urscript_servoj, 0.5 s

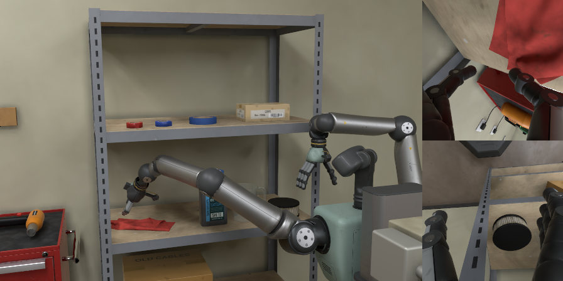R joints 169 3 -106 91 -85 79 80, 303 36 189, 0 0 -100, 0 100 0, 126, tips 0 -75 145, 23 74 147, 0 74 147, -23 74 147. L joints -19 128 2 62 -42 24 82, 608 764 72, 60 33 -73, -79 35 -50, 45, tips 0 32 145, 23 -103 129, 0 -30 146, -23 -102 129. Torso joints 504. Camera -1202 902 623, 95 -27 -15, -27 -96 -1
servoj([2.9534, 0.0464, -1.8415, 1.5823, -1.4800, 1.3765, 1.3885]) # right
rq_move(0) # right
set_thumb([0.000, -0.075, 0.145]) # right
set_index([0.023, 0.074, 0.147]) # right
set_middle([0.000, 0.074, 0.147]) # right
set_ring([-0.023, 0.074, 0.147]) # right
servoj([-0.3350, 2.2300, 0.0282, 1.0796, -0.7301, 0.4187, 1.4272]) # left
rq_move(164) # left
set_thumb([0.000, 0.032, 0.145]) # left
set_index([0.023, -0.103, 0.129]) # left
set_middle([0.000, -0.030, 0.146]) # left
set_ring([-0.023, -0.102, 0.129]) # left
set_torso([0.504])

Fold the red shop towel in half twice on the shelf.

servoj([2.9531, 0.0475, -1.8411, 1.5832, -1.4803, 1.3760, 1.3891]) # right
servoj([-0.2329, 2.3123, -0.0181, 1.2671, -0.8726, 0.4141, 1.4018]) # left
rq_move(197) # left
set_thumb([0.000, 0.023, 0.144]) # left
set_index([0.023, -0.101, 0.130]) # left
set_middle([0.000, -0.018, 0.144]) # left
set_ring([-0.023, -0.101, 0.131]) # left
